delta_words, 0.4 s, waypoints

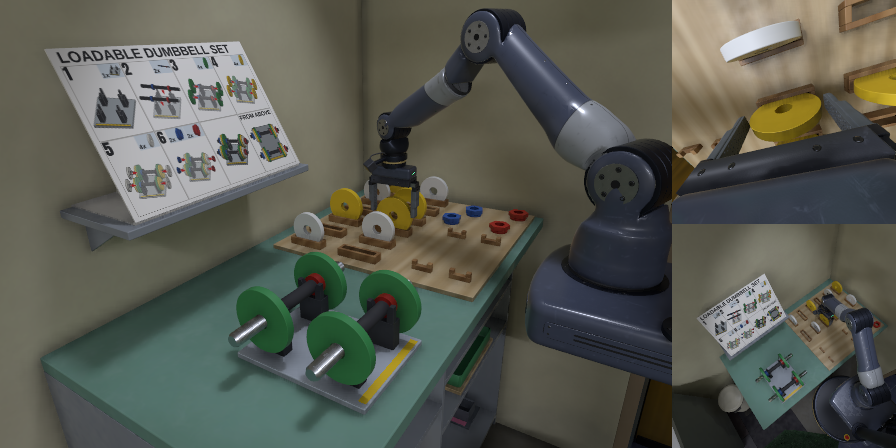R 139 434 1187, 0 100 0, -83 0 56, 109. Base. Camera 517, -1 37 93, 100 3 0

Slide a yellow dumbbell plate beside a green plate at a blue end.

R left 1 down 27 B500500500
